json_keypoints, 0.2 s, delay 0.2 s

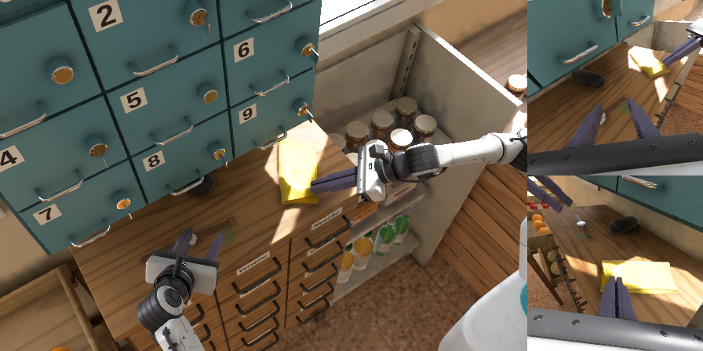R 570 110 32, 53 62 -57, 76 -65 0, 3. L 572 411 90, 58 -58 -58, -71 -71 0, 55. Camera 75 568 1074, 47 -29 -83, -55 -84 -1
{"right": {"points": [505.7, 35.2, 100.0, 561.1, 117.5, 31.5, 578.6, 102.6, 31.5]}, "left": {"points": [502.2, 480.3, 158.8, 545.4, 384.7, 89.6, 598.5, 438.0, 89.8]}}

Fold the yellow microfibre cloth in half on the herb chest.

{"right": {"points": [506.1, 33.6, 100.0, 561.7, 115.4, 31.2, 578.2, 101.2, 31.2]}, "left": {"points": [502.2, 480.5, 158.8, 545.3, 384.8, 89.6, 598.4, 438.1, 89.9]}}
